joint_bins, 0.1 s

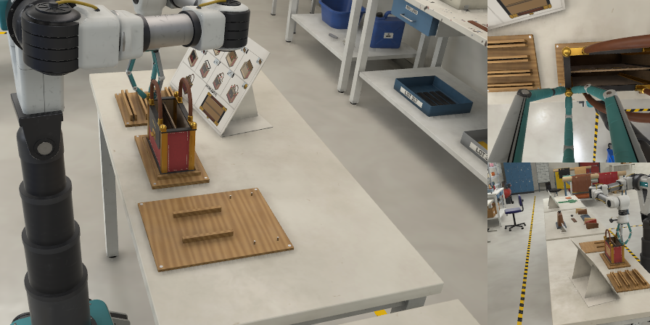R joints 86 -7 -95 87 -94 85 45, 339 228 160, 0 0 -100, -64 -77 0, 13, tips 0 -13 199, 12 6 199, -10 6 199. Torso joints 480. Base. Camera -138 -1256 909, 41 75 -53, 90 -43 8

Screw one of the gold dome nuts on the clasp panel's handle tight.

129 127 128 128 127 128 131 1 128 126 129 132 130 130 126 130 130 128 128 128 128
